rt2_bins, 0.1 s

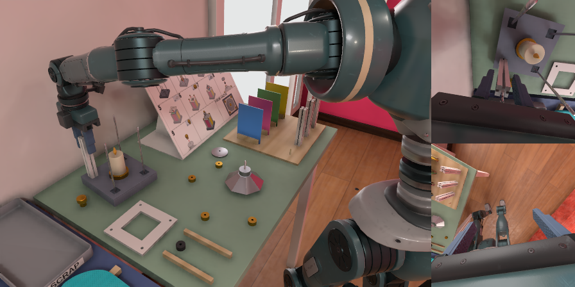R 357 -215 383, 0 0 -100, 0 -100 0, 110. L 314 726 122, 0 0 -100, -74 -68 0, 36. Base. Camera -458 493 614, 82 -12 -55, -15 -99 0

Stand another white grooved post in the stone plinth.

0 128 128 128 128 128 128 0 128 128 130 128 128 128 173 128 128 128
